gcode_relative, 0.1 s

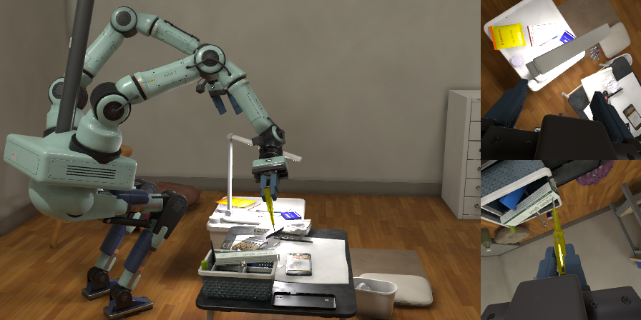R 191 -609 494, -57 -62 -54, 63 -75 20, 15. L 443 -87 655, 40 -11 -91, -2 -99 11, 94. Camera -751 -1735 914, 59 78 -21, 80 -60 -1

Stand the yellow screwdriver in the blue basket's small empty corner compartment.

T1 G91 G1 X-5.0 Y-2.2 Z-1.0 A0.9 B1.8 C0.6 S0.0
T2 G91 G1 X0.0 Y0.0 Z0.0 A0.0 B0.0 C0.0 S94.0
